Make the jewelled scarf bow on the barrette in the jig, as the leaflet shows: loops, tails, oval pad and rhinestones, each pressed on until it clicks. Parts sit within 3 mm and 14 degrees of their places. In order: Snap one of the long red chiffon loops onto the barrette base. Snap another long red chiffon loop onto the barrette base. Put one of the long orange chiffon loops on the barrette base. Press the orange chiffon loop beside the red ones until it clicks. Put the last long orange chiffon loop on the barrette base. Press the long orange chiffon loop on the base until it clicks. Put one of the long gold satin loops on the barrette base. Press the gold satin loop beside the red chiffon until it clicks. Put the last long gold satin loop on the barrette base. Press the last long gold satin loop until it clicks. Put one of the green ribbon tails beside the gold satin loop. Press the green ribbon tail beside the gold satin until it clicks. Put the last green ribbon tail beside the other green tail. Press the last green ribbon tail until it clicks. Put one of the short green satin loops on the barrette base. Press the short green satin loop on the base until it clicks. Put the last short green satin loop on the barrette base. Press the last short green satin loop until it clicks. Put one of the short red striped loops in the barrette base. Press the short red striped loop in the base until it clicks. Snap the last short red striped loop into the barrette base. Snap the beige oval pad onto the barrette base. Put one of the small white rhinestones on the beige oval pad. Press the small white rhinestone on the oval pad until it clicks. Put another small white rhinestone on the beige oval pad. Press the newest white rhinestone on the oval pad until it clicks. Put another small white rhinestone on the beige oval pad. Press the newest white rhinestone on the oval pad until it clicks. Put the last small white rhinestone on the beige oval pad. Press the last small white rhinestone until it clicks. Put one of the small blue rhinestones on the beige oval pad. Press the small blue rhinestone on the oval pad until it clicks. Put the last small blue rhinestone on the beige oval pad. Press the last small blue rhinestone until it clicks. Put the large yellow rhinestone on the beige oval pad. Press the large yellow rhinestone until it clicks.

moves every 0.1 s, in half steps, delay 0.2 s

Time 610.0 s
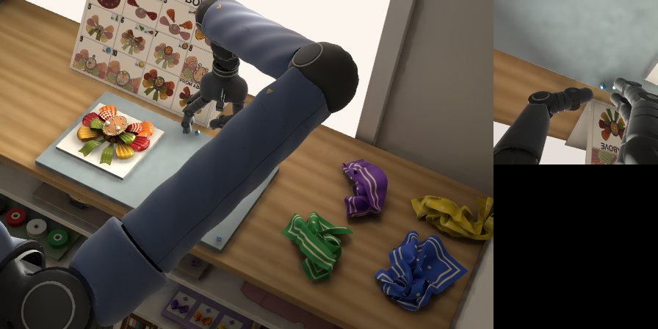C547 R518838603499600500401499515040t500516657i515579678m485578678e554711507

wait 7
R496498499
R494500499
R494502499
R493504497
R495504497
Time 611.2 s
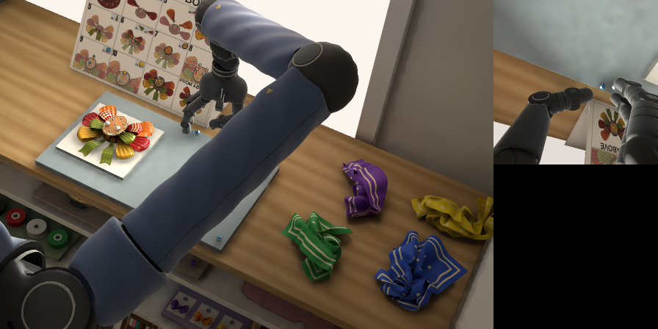C547 R517838603499600500401499515040t500516657i515579678m485578678e554711508

R498506498
R498506498
hold
hold
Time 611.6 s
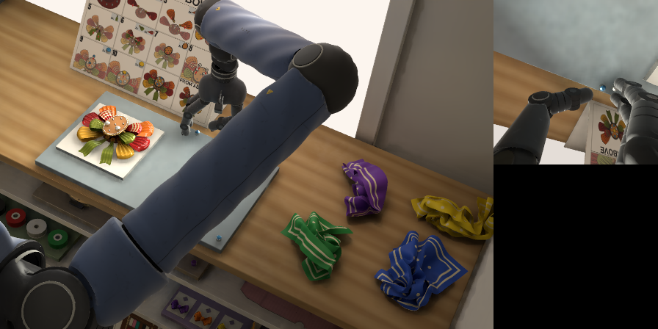C547 R517840603499600500401499515040t500516657i515579678m485578678e554712508

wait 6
R498500498
hold
R498500500
R498500500
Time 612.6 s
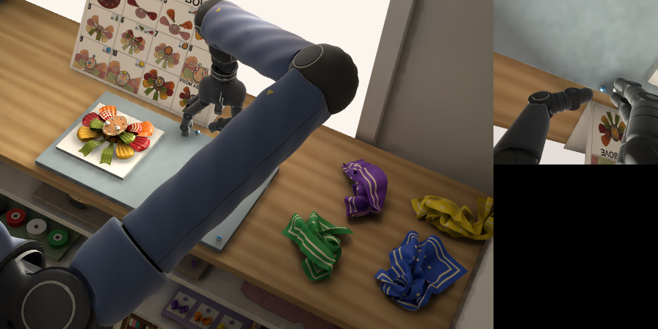C547 R517840603499600500401499515040t500516657i515579678m485578678e554712508

hold
R498500498
R496500499m500500501
R496500501
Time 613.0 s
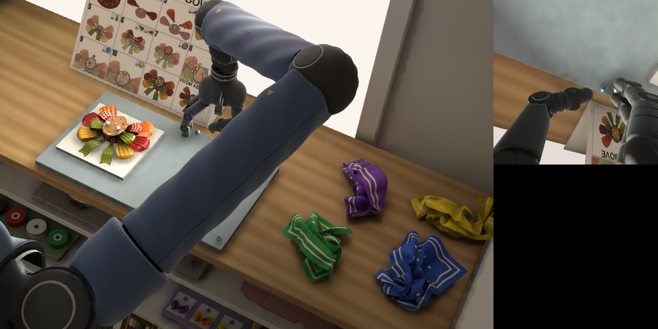C547 R517841603499600500401499515040t500516657i515579678m485578678e554713508

R498500500i500499500m500501501
hold
hold
Ri500499499
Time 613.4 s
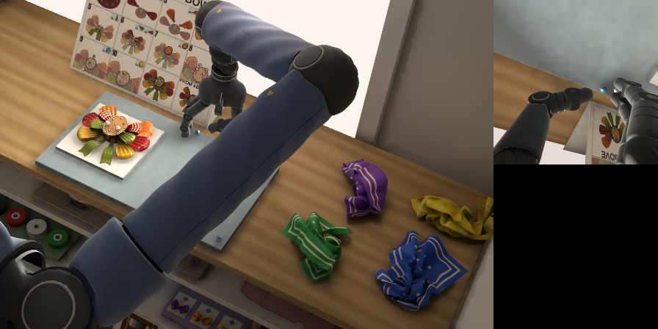C547 R517841603499600501401499515040t500516657i515579678m485579679e555713508

hold
Rm500499499
Ri500501500
Ri500502501m500499498
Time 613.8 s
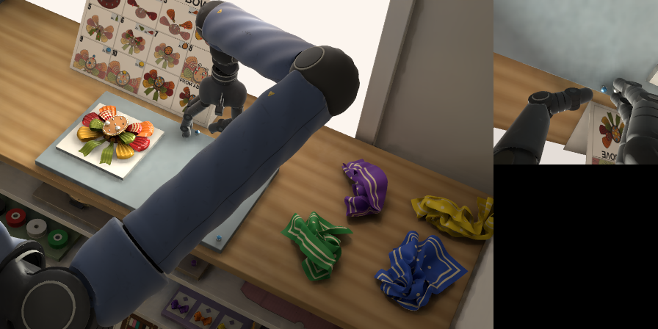C547 R517841603499600501401499515040t500516657i515577677m485579678e555713508

R498500498i500501502
Rm500499500
Rm500500502
Ri500502500m500498503
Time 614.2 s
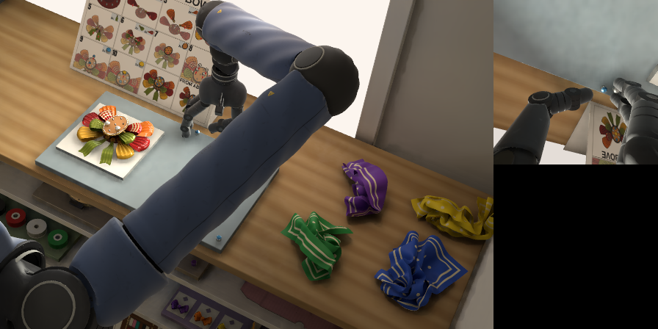C547 R517841603498600501401498515039t500516657i515578679m485578677e555713508

Ri500502499m500497503
Ri500503498m500498502
Ri500503497m500499501
Ri500502497m500501500
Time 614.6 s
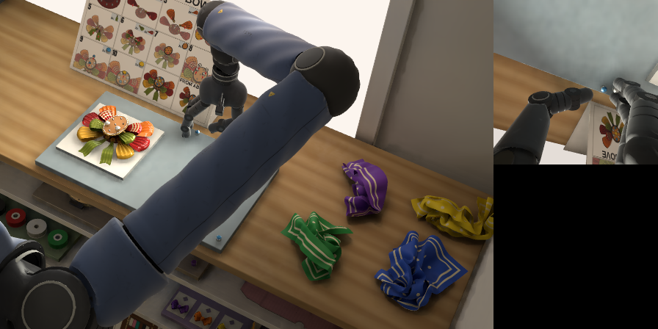C547 R517841603498600501401498515040t500516658i515579678m485577679e555713508

Ri500501498m500502498
Ri500499500m500503497
Ri500497502m500505496
Ri500494505
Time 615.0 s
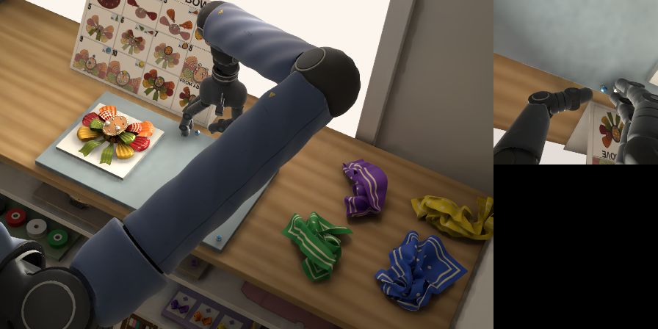C547 R517841603498600501401498516041t500516658i515580676m485578678e555713508

Ri500493504
Ri500493504m500501501
Ri500494503m500497504
Ri500495502m500493505
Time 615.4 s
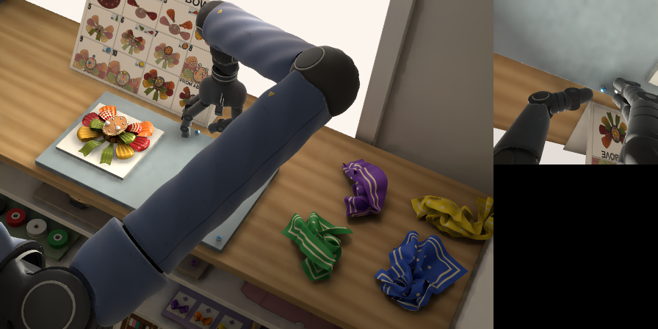C547 R517841603498600501401498515041t500516657i515578679m485582676e555713508

Ri500497500
Ri500503497m500490503
Ri500507496
Ri500506496m500495500
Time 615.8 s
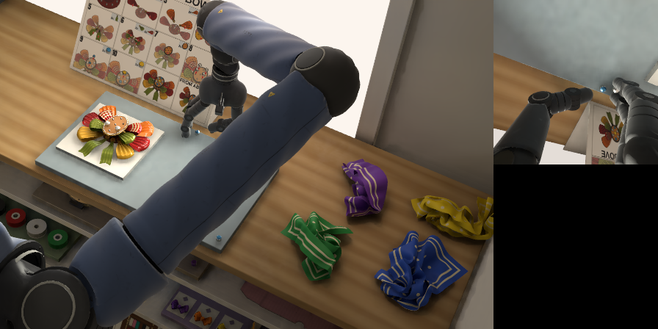C547 R517841603498600500401498515039t500516658i515577679m485578680e555713508

Ri500505496m500499498
Ri500501498m500503497
Ri500496501m500502497
Ri500492504m500501498
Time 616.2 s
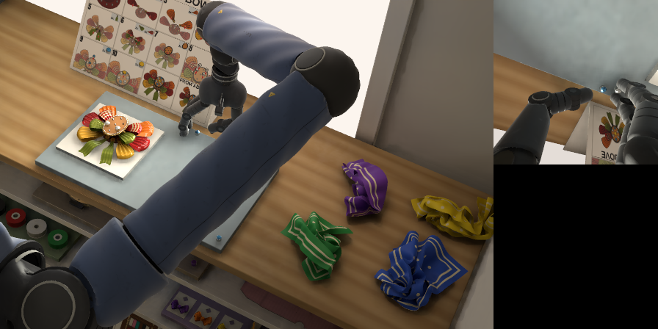C547 R517841603498600501401498515043t500516658i515583675m485579677e555713508

Ri500493505m500499500
R498494498i500493504m500497502
R498494498i500493504m500494504
Ri500493503m500493504
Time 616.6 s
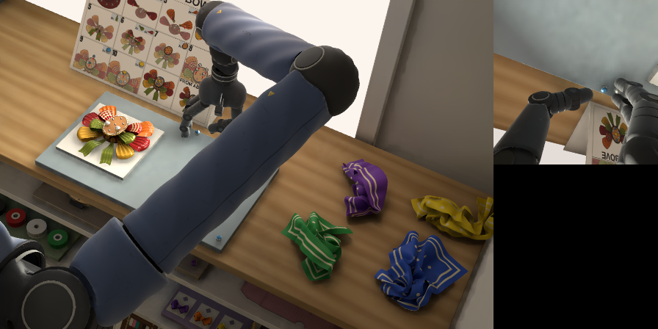C547 R517841603499600500401499516041t500516657i515579679m485579677e555713508

R498494498m500493504
R498492498i500496500m500497503
R498492498i500503497m500502500
R498490500i500507496m500508497
